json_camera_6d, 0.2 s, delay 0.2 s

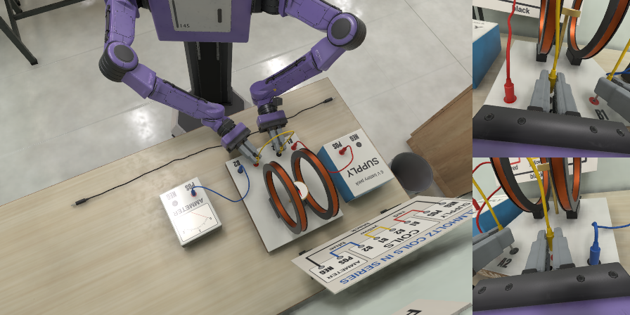R 65 1 1062, 70 71 -13, -71 65 -29, 11. L 150 -34 1080, 28 93 -23, -96 25 -14, 11. Base. Camera 1059, 4 -37 -93
{"right": {"position": [0.065, 0.001, 1.062], "rotation": [0.125, -0.293, -0.948, -0.705, 0.645, -0.293], "gripper": 0.011}, "left": {"position": [0.150, -0.034, 1.080], "rotation": [0.068, -0.260, -0.963, -0.957, 0.255, -0.137], "gripper": 0.011}, "base": [0.000, 0.000, 0.000]}

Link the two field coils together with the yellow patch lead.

{"right": {"position": [0.065, 0.006, 1.073], "rotation": [0.125, -0.293, -0.948, -0.705, 0.646, -0.292], "gripper": 0.000}, "left": {"position": [0.150, -0.029, 1.092], "rotation": [0.068, -0.260, -0.963, -0.957, 0.255, -0.136], "gripper": 0.000}, "base": [0.000, 0.000, 0.000]}
